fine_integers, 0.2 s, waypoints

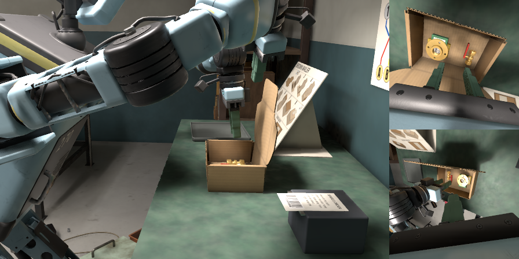R 565 -102 1152, 1 49 -87, 29 -83 -47, 0. L 540 42 985, 12 -4 -99, -1 100 -4, 41. Base. Camera 422 -941 1253, 1 97 -26, 100 0 1
56511,-10219,115195,-26011,-3797,-1122,0,53960,4230,98469,-234,30223,-570,4115,0,0,0

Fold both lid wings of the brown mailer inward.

58057,-6587,115875,-25830,-2476,-937,34,53997,9083,99172,-946,30582,-1065,4115,8,3,1
